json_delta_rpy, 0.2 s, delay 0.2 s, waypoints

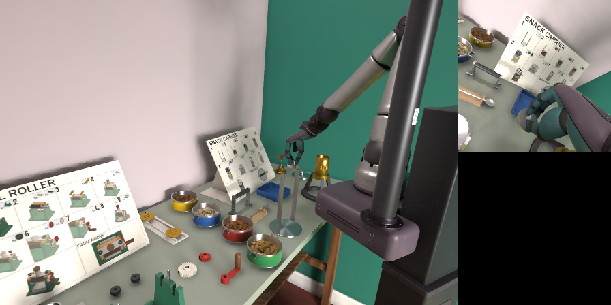R 435 13 221, 0 0 -100, 96 29 0, 7, tips 15 34 125, 23 56 125, 6 58 126, -10 43 56, -22 42 51. Base. Camera -422 727 582, 86 -42 -30, -43 -90 2

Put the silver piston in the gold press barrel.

{"arm": {"position": {"x": 33.0, "y": -115.8, "z": 20.0}, "rotation": {"roll": 0.1, "pitch": 0.1, "yaw": -3.8}, "grip": 0.00, "thumb": {"thumb_x": 0.4, "thumb_y": 9.5, "thumb_z": -2.8}, "index": {"index_x": -0.5, "index_y": -3.5, "index_z": -1.3}, "middle": {"middle_x": 0.3, "middle_y": -5.4, "middle_z": -2.5}, "ring": {"ring_x": 0.3, "ring_y": -0.2, "ring_z": 0.4}, "little": {"little_x": 0.5, "little_y": -0.2, "little_z": 0.6}}, "base": {"forward": 0.1, "left": -0.1, "turn_left": 0.0}}
